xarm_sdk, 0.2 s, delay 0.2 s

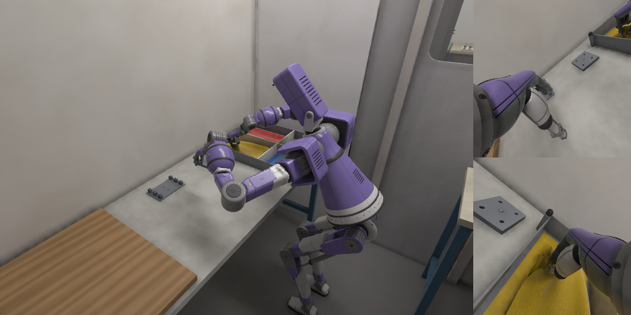R 656 -119 844, 2 0 -100, 100 5 2, 0, tips 13 39 123, 17 55 124, 6 45 63, -10 43 56. L 515 284 974, 0 0 -100, -99 15 0, 89, tips 15 5 124, 21 -99 126, 3 -99 125, -13 -100 122. Base. Camera -335 1154 1760, 52 -68 -52, -80 -60 -2
right.set_servo_cartesian([656.1, -118.8, 844.3, 179.1, 0.1, 92.9])
right.set_gripper_position(0)
right.move_thumb(13.0, 39.0, 122.7)
right.move_index(16.6, 54.7, 123.8)
right.move_middle(6.5, 44.8, 62.5)
right.move_ring(-9.8, 42.8, 55.7)
left.set_servo_cartesian([514.7, 284.3, 973.6, 179.8, 0.1, -98.4])
left.set_gripper_position(789)
left.move_thumb(14.6, 5.4, 124.3)
left.move_index(20.6, -98.9, 125.7)
left.move_middle(3.5, -98.6, 125.2)
left.move_ring(-13.0, -99.9, 121.9)
base.move(0.0, 0.0, 0.0)

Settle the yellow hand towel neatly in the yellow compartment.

right.set_servo_cartesian([658.5, -118.9, 844.0, 179.1, 0.1, 92.9])
right.move_thumb(16.9, 54.0, 116.8)
right.move_index(19.0, 40.7, 117.9)
right.move_middle(6.4, 44.6, 63.2)
right.move_ring(-9.8, 42.4, 55.8)
left.set_servo_cartesian([514.6, 284.3, 973.6, 179.8, 0.1, -98.4])
left.move_thumb(14.6, 5.4, 124.4)
left.move_index(21.0, -98.3, 125.7)
left.move_middle(3.6, -97.9, 125.2)
left.move_ring(-12.9, -99.6, 121.9)
base.move(-0.1, 0.0, 0.0)
